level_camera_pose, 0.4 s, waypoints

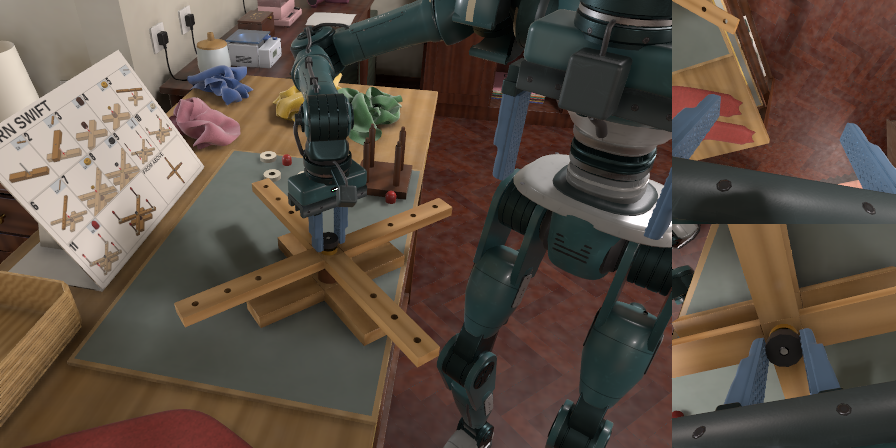R -13 533 682, 0 100 0, -85 0 -53, 30. L 185 229 355, 0 100 0, 74 0 -67, 110. Base. Camera 645, 0 59 80, 100 0 0
R497633421500600500415500447030 L546557339500600500574500433110 B500500500

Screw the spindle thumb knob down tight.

R496633421499600499407499465001
